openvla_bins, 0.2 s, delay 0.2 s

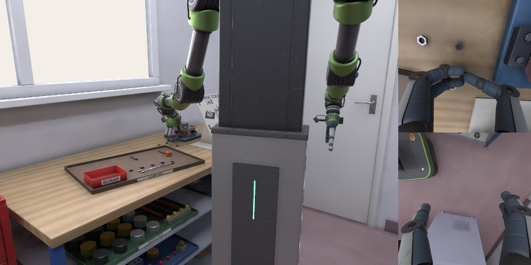R 631 55 1449, 1 97 23, 35 -22 91, 126, tips 0 -75 146, 12 74 147, -12 74 147. L -134 50 1634, 2 97 23, 65 -18 74, 0, tips 0 8 129, 12 -9 131, -12 -7 131. Base. Camera 436, -1 -97 -23

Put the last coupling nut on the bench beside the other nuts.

128 128 128 128 128 128 255 128 128 128 128 128 128 128 128 128 128 128 128 128 128 128 0 128 134 132 128 123 130 128 124 130 128 128 128
